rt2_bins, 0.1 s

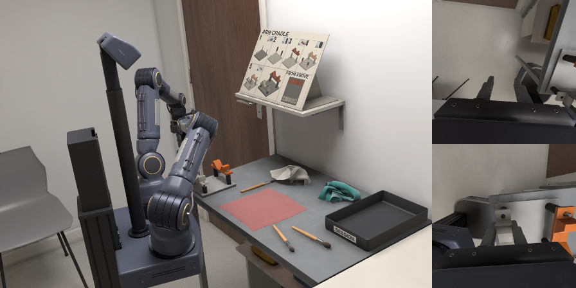R 256 322 71, 0 0 -100, 97 25 0, 32. L 266 549 121, 0 -1 -100, 26 -96 1, 43. Base. Camera -104 -1548 913, 23 91 -35, 95 -28 -11

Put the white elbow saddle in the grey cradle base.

0 128 128 127 128 128 128 255 128 128 128 128 128 128 154 128 128 128
